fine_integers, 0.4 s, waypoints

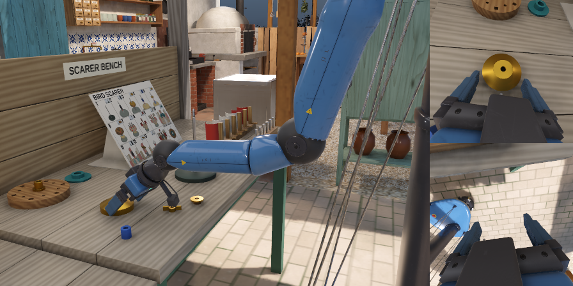R 242 -703 126, 0 0 -100, 0 -100 0, 94. L 641 158 27, 69 -14 -71, -20 -98 0, 94. Base. Camera 77 982 464, 33 -90 -27, -94 -34 -2
24244,-70349,12585,-31414,1,8,9400,64092,15830,2660,28191,-2801,11688,9400,0,0,0

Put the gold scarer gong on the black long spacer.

24234,-70350,12584,-31415,1,4,9400,66861,15269,1949,28192,-2803,11688,9400,-1,0,0
